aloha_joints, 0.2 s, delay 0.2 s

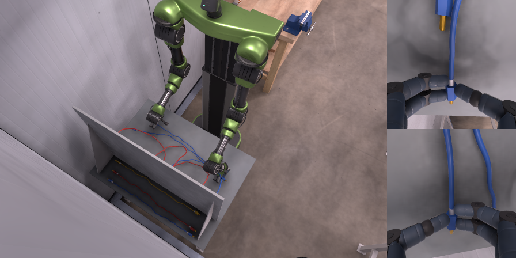R joints -3 -13 92 -12 -112 5, 319 -265 868, 13 -24 -96, 99 5 12, 5, tips 0 -11 126, 12 11 130, -12 12 131. L joints 5 0 78 -23 -108 -15, 408 322 867, 14 22 -97, -97 25 -8, 7, tips 0 12 128, 12 -12 130, -12 -12 130. Torso joints 828. Base. Camera 900 476 2692, -34 -25 -91, -54 84 -3
[0.095, 0.000, 1.368, -0.402, -1.886, -0.269, 0.06, 0.000, 0.012, 0.128, 0.012, -0.012, 0.130, -0.012, -0.012, 0.130, -0.045, -0.231, 1.603, -0.205, -1.954, 0.082, 0.04, 0.000, -0.011, 0.126, 0.012, 0.011, 0.130, -0.012, 0.012, 0.131, 0.828, 0.000, 0.000, 0.000]

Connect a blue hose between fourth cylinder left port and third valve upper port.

[0.095, -0.006, 1.406, -0.406, -1.916, -0.282, 0.00, 0.000, 0.005, 0.124, 0.012, -0.007, 0.127, -0.012, -0.005, 0.126, -0.048, -0.251, 1.655, -0.207, -1.965, 0.084, 0.00, 0.000, -0.001, 0.120, 0.012, 0.002, 0.125, -0.012, 0.001, 0.125, 0.828, 0.000, 0.000, 0.000]
